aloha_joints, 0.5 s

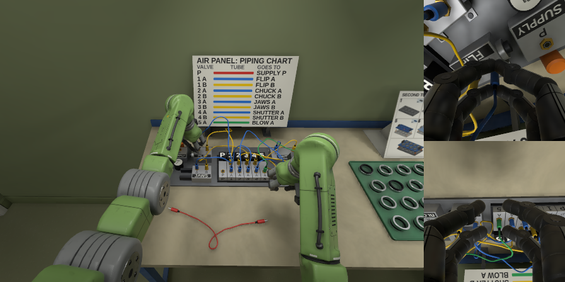R joints 5 -39 90 70 49 -130 -48, 488 -228 161, 31 1 -95, 0 100 1, 19, tips 18 -18 146, 18 18 146, -18 17 147, -18 -17 147. L joints -9 45 19 36 40 -105 -82, 718 71 91, 20 -14 -97, 57 82 0, 0, tips 18 5 145, 18 -4 145, -18 -7 146, -18 9 146. Torso joints 775. Base. Head 0 46. Camera 115 -1 743, 70 0 -72, 0 -100 0
[-0.154, 0.783, 0.327, 0.636, 0.692, -1.840, -1.439, 0.00, 0.018, 0.005, 0.145, 0.018, -0.004, 0.145, -0.018, -0.007, 0.146, -0.018, 0.009, 0.146, 0.095, -0.674, 1.576, 1.214, 0.853, -2.262, -0.840, 0.15, 0.018, -0.018, 0.146, 0.018, 0.018, 0.146, -0.018, 0.017, 0.147, -0.018, -0.017, 0.147, 0.775, 0.000, 0.000, 0.000, 0.000, 0.798]

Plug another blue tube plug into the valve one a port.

[-0.154, 0.790, 0.300, 0.626, 0.671, -1.801, -1.460, 0.00, 0.018, -0.018, 0.131, 0.018, 0.030, 0.121, -0.018, 0.030, 0.121, -0.018, -0.027, 0.122, 0.094, -0.668, 1.575, 1.208, 0.852, -2.261, -0.839, 0.15, 0.018, -0.017, 0.146, 0.018, 0.017, 0.146, -0.018, 0.017, 0.147, -0.018, -0.018, 0.147, 0.774, 0.000, 0.000, 0.000, 0.000, 0.799]
